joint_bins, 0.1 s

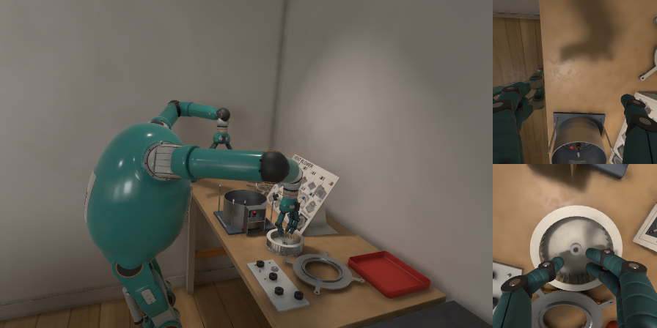R joints 94 68 -90 101 95 -71 31, 482 -247 69, 1 1 -100, 93 36 1, 29, tips 0 -24 145, 12 23 146, -12 23 147. L joints 100 92 -75 122 -73 89 52, 377 299 219, 0 0 -100, 100 -1 0, 126, tips 0 75 146, 12 -75 146, -12 -74 147. Torso joints 468. Base. Camera -115 -1180 615, 39 89 -25, 92 -38 8

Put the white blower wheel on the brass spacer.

128 128 128 128 128 128 128 60 128 128 128 128 128 128 128 128 128 128 128 128 128 128 128 128 255 128 128 128 128 128 128 128 128 128 128 128 128 128
